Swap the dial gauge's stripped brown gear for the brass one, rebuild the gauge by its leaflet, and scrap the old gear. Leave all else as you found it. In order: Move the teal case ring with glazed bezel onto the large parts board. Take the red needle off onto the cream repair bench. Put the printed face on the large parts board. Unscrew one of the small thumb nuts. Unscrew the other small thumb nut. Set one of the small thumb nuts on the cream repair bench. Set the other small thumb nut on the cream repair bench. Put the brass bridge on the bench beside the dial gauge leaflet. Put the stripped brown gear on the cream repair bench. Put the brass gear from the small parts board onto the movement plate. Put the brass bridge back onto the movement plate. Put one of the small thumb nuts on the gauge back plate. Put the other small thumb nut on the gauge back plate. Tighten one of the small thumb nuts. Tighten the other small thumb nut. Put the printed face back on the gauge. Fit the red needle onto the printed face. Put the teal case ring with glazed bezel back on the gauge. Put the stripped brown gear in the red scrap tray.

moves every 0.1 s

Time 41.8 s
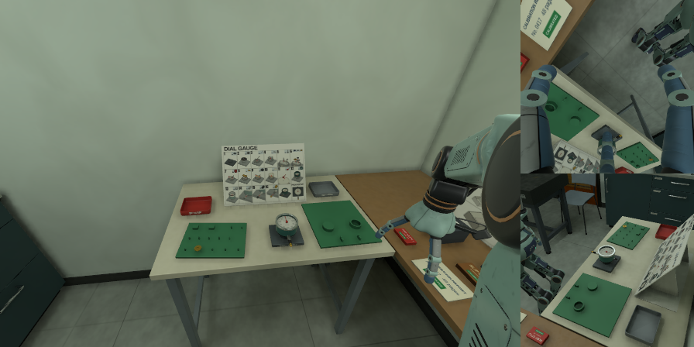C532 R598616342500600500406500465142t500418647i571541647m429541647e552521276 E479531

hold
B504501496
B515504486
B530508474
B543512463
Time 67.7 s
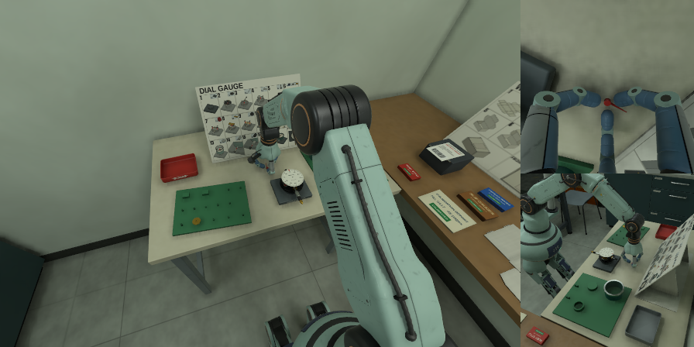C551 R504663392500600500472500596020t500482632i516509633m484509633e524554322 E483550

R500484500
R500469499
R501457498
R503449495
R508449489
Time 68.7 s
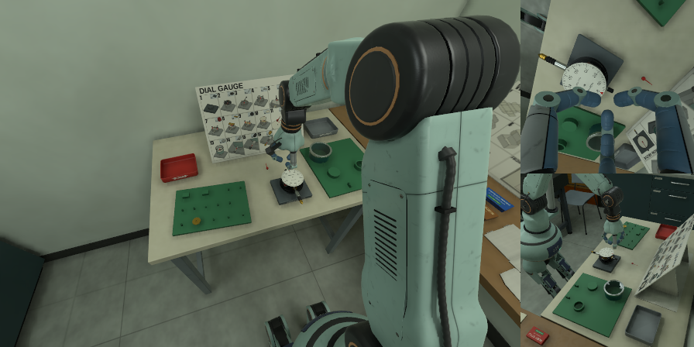C551 R520633370499600501472499596020t500482632i516509633m484509633e534527299 E483550

R522504472
R512506485
R504508494
hold
R500502500
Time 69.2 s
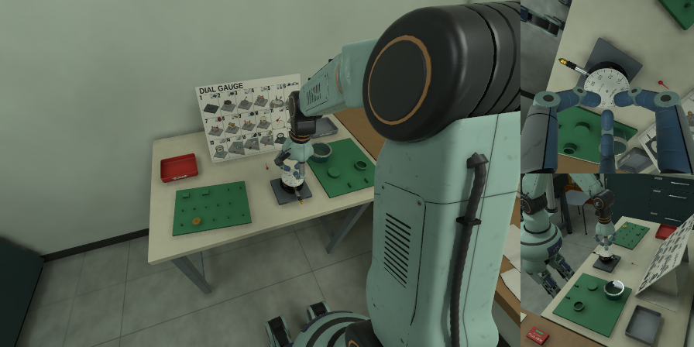C551 R524636364500600500472500596020t500482632i516509633m484509633e536523294 E483550

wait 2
Rt500500501
Rt500493507i506504506m494503506
Rt500474515i523513515m477513515
Rt500457515i539523515m460523515
Rt500452507i546526507m454526507
Rt500467500i531517500m469517500
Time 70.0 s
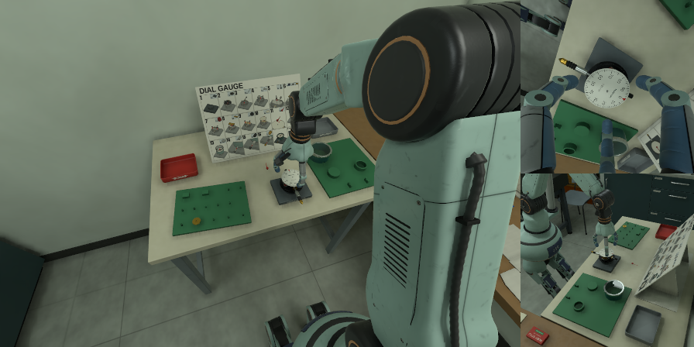C551 R524636364500600500472500596107t500439650i553531650m446531650e536523294 E483550

Rt500479497i518510496m483510496
hold
hold
hold
R500502500t500506500i495497500m505497500
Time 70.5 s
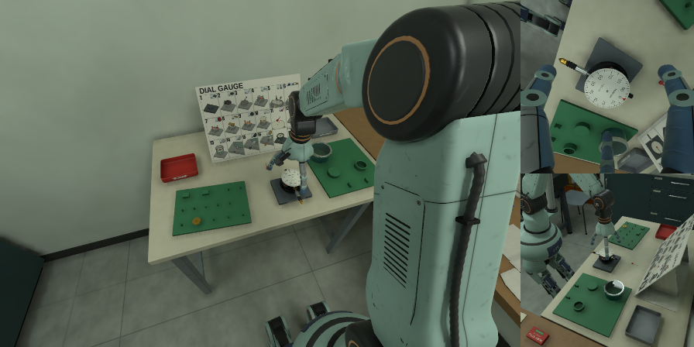C551 R524636364500600500472500596142t500418647i571541647m429541647e536523294 E483550

R500504500t500513500i489494500m511494500
R500504500i490494500m510494500
R500504500t500509499i491495499m509494499
R501504500t500506500i490495500m510494500
R501505500t500505500i490494500m510494500
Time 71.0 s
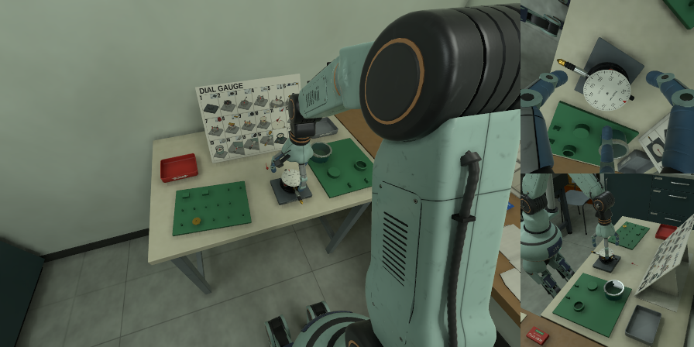C551 R524638364500600500472500596114t500434647i556532647m445532647e536524295 E483550

R500509500t500505500i491495500m505498500
R500512500t500507500i496497500m504498500
R500510500t500508500i497498500m503498500
R500508500t500499500i496498500m504498500
Rt500506500i486492499m514492499
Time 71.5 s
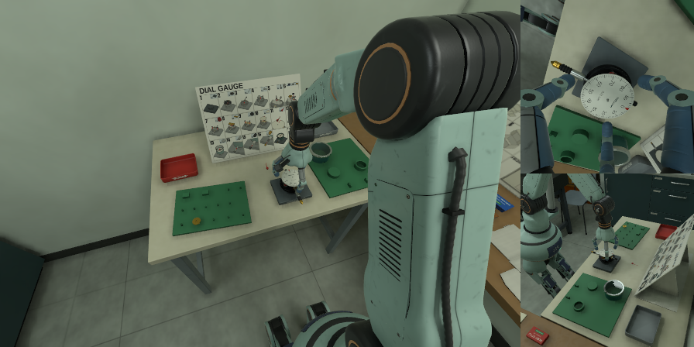C551 R525643364500600500472500596095t500442647i547527647m452528647e535526298 E483550

Rt500503500i499500500m501500500
Rt500504500i499500500m501499500
Ri506504500m494503500
Rt500503500i496497500m504497500
Rt500504500i496497500m504497500
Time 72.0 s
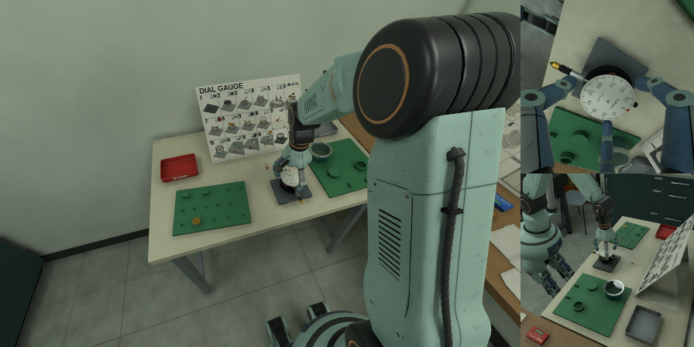C551 R525644364500600500472500596087t500446647i543525647m456525647e535526298 E483550

Rt500504500
Rt500504500i496498500m504498500
Rt500505500i496498500m501500500
Rt500505500i500501500
Rt500505500i501500500
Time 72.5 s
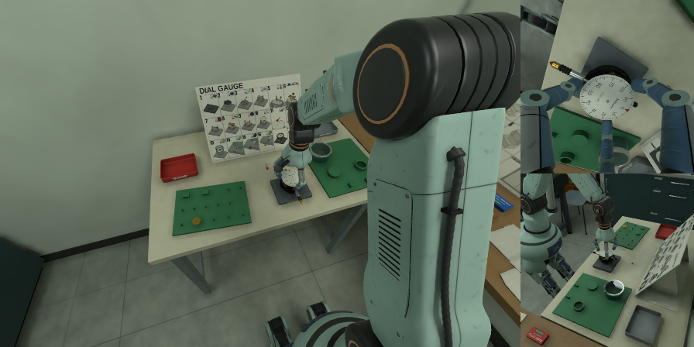C551 R524644364500600500472500596076t500454647i539523647m459523647e535526298 E483550

Rt500505500
Rt500501500i499500500
Rt500502499i495498499m504498499
Rt500501499
Rt500502500i496498500
Rt500503500m503498500
hold
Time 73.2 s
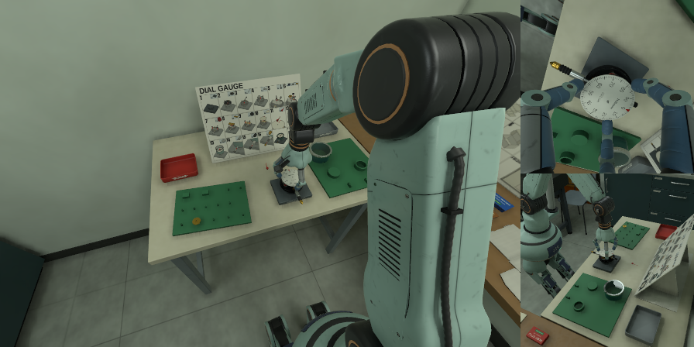C551 R525644364500600500472500596075t500456647i539523647m460523646e535526298 E483550

hold
R500498500
R500494500
R500489500
R500486500
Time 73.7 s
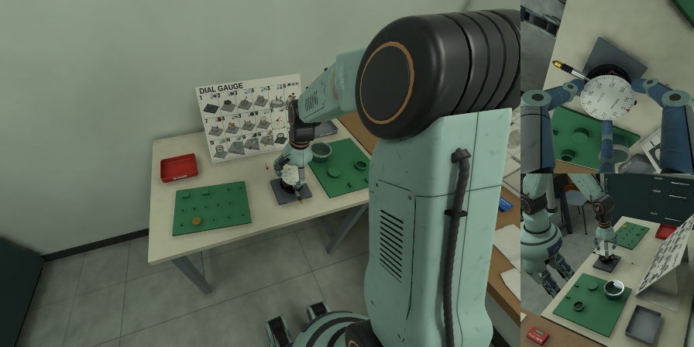C551 R524641364500600500472500596075t500456647i539523647m459523646e536525297 E483550

R500486501
R501488500
R501494500
R500498500
hold
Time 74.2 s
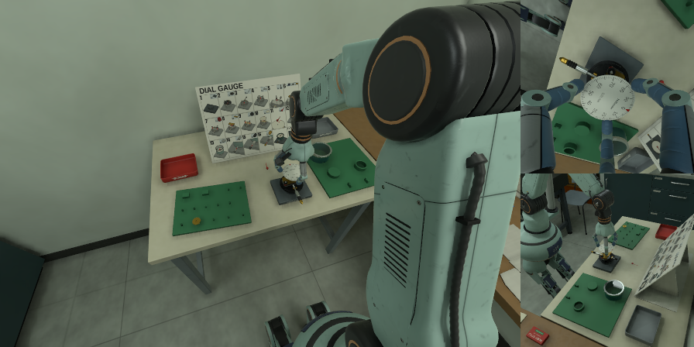C551 R525636364500600500472500596075t500456647i539523647m459523646e536523294 E483550

hold
R500495500
R501490500
R506488502
R513489505
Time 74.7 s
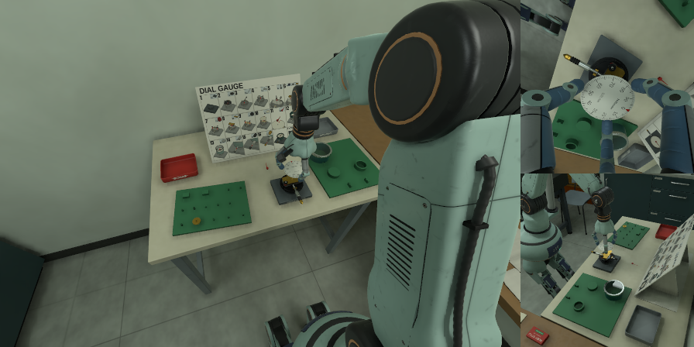C551 R527632365500600500472500596075t500456647i539523647m459523646e537522293 E483550

R526492510
R539495514
R550498518
R557499520
R559500520
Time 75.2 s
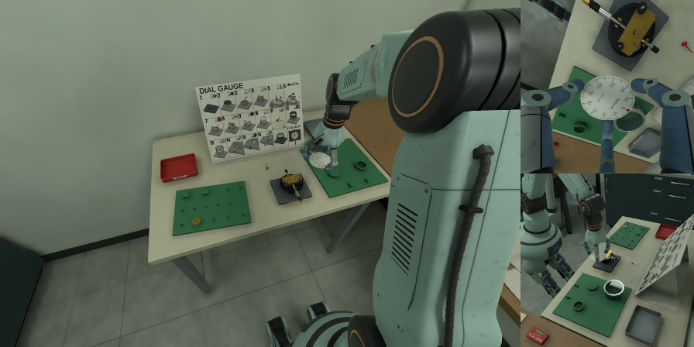C551 R551630374499600500472500596075t500456647i539523647m459523646e544525297 E483550

R559500520
R559500520
R559500520
R557501521
R556501522
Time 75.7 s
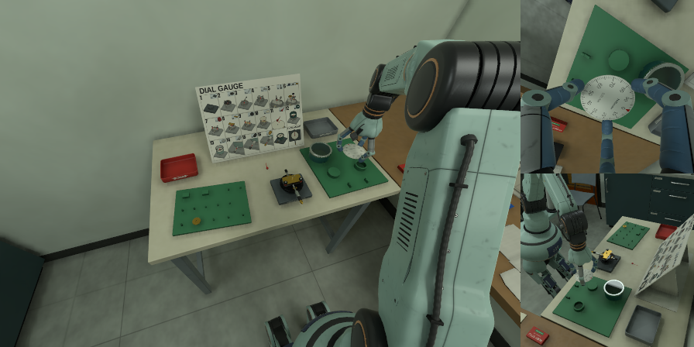C551 R583630385499600500472500596075t500456647i539523647m459523646e557534307 E483550

R552501520
R547501517
R536503513
R524504509
R512506505
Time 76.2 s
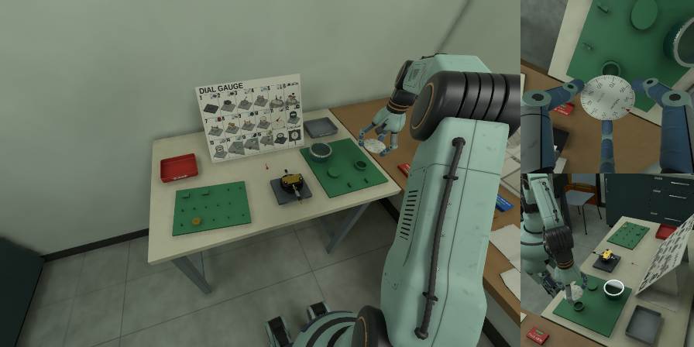C551 R603632392499600500472500596075t500456647i539523647m459523646e569545315 E483550

R504507502
hold
R500501500
R500500500
hold
R499501500
R498505498
